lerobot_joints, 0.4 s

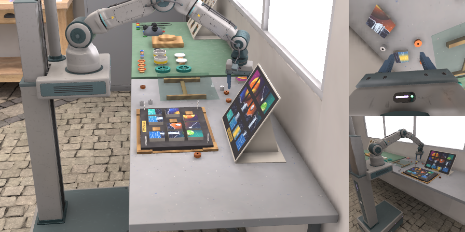R joints 9 62 -8 61 22 58 86, 727 -109 77, 7 19 -98, -93 36 1, 70. Torso joints 610. Base. Camera 228 -2016 822, 10 90 -41, 99 -11 0
{"j1.pos": 9.3, "j2.pos": 62.4, "j3.pos": -7.7, "j4.pos": 60.6, "j5.pos": 21.8, "j6.pos": 57.7, "j7.pos": 86.3, "grip.pos": 64, "t1.pos": 610.0, "forward.pos": 0.0, "left.pos": 0.0, "turn_left.pos": 0.0}

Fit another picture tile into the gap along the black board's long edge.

{"j1.pos": 5.8, "j2.pos": 69.5, "j3.pos": -8.5, "j4.pos": 49.2, "j5.pos": 22.6, "j6.pos": 60.4, "j7.pos": 94.2, "grip.pos": 64, "t1.pos": 610.1, "forward.pos": 0.0, "left.pos": 0.0, "turn_left.pos": 0.0}
